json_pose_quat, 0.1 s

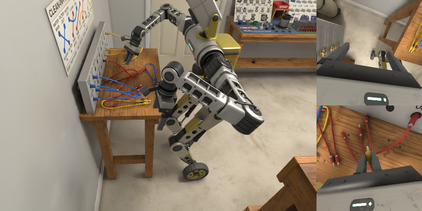R 449 -253 878, 45 28 -85, 51 -86 -1, 16. L 337 380 1012, 20 0 -98, 0 -100 0, 110. Base. Camera 442 920 1590, -14 -71 -69, -99 15 4
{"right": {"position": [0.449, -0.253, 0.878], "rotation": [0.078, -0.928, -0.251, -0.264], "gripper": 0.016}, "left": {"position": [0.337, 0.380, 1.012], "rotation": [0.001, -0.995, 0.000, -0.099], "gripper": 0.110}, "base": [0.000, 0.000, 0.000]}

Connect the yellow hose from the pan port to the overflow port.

{"right": {"position": [0.496, -0.253, 0.868], "rotation": [0.034, -0.954, -0.112, -0.275], "gripper": 0.000}, "left": {"rotation": [0.001, -0.995, 0.000, -0.098]}}
